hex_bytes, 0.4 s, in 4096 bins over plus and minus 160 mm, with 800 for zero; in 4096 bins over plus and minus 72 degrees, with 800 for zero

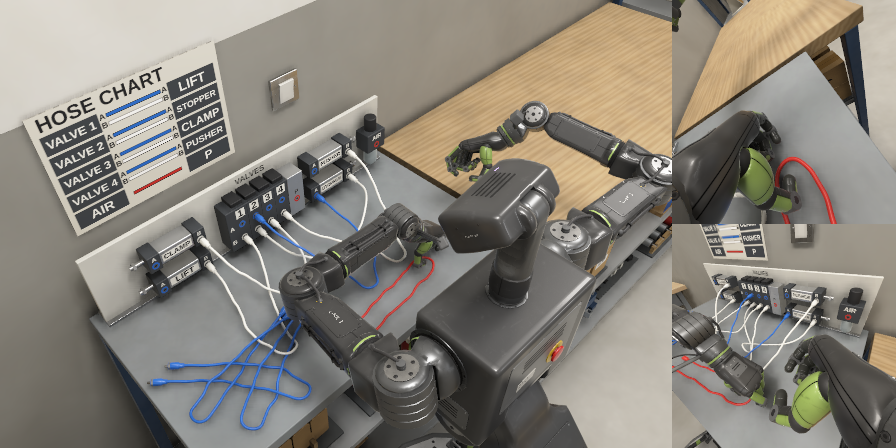R 272 964 1127, -36 75 -56, -85 -1 53, 14, tips 17 27 107, 17 68 108, 7 43 74, -10 41 66, -22 39 59. L 196 1141 1036, 4 100 -4, -65 0 -76, 30, tips 16 -15 107, 16 -76 108, 6 -44 74, -10 -40 66, -21 -39 59. Base. Camera 1147, -3 70 72, 100 4 0

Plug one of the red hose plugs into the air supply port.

800800800800800800DA08008008008008008008008008008008008008008008008118AB4D4800800800D018017D380C80584E801800800800800800800800800800800800800
